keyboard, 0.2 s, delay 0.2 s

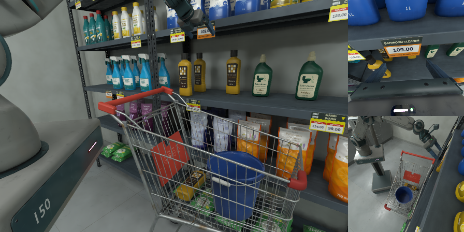R 134 -109 962, 54 55 64, 76 0 -65, 110. Camera 1137, -2 28 96, 100 5 0

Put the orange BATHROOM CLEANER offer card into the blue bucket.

-
